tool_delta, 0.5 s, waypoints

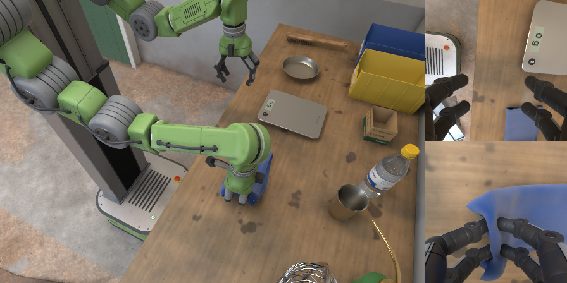R 70 666 317, 3 100 8, 35 -9 93, 1, tips 18 -10 144, 18 7 143, -18 10 143, -18 -8 143. L 77 563 666, 12 99 -6, 93 -14 -34, 66, tips 18 41 146, 18 -41 147, -18 -40 146, -18 41 146. Camera 1626, 0 81 59, 100 0 0

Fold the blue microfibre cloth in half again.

R500579481528500501499t500526484i500466476m500463475r500537474 L500500500500500500501t500500500i500500500m500500500r500500500
